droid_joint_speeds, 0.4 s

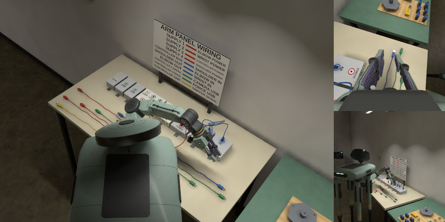R joints -1 94 55 128 -109 -72 -19, 290 -415 188, -37 -57 -73, -89 45 10, 28. Torso joints 594. Base. Camera -662 -54 1586, 66 -7 -74, -5 -100 6

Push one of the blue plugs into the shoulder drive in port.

[0.42, -0.13, 0.42, -0.02, 0.33, 0.12, 0.47, 0.77, 0.000, 0.000, 0.000, 0.000]
